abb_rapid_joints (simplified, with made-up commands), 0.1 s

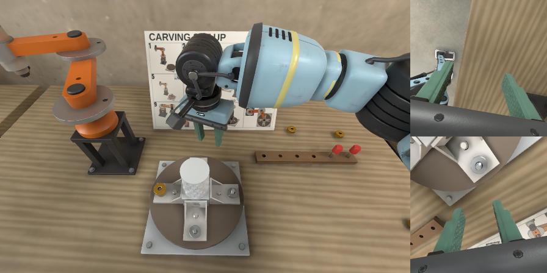R joints 123 11 -90 87 -89 96 103, 506 -12 108, 0 -10 -100, 45 89 -9, 40. L joints 106 113 -56 132 -72 101 -68, 262 480 207, 1 1 -100, 100 -2 1, 68. Torso joints 352. Base. Head 0 50. Camera 210 0 468, 64 0 -77, 0 -100 0
T_ROB_R: MoveAbsJ [122.7,10.6,-90.3,87.2,-89.5,95.6,103.1], v10, fine, tool0;
T_ROB_R: g_MoveTo 39.7;
T_ROB_L: MoveAbsJ [106.3,113.3,-56.0,132.4,-72.1,100.8,-68.4], v10, fine, tool0;
T_ROB_L: g_MoveTo 67.9;
Set_torso [352.0];
Set_base [0.0,0.0,0.0];
Set_head [0.0,50.0];

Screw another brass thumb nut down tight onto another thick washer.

T_ROB_R: MoveAbsJ [122.3,17.8,-89.9,88.7,-90.0,95.1,77.4], v400, fine, tool0;
T_ROB_L: MoveAbsJ [106.3,113.3,-55.9,132.4,-72.1,100.8,-68.3], v10, fine, tool0;
Set_head [0.1,50.0];
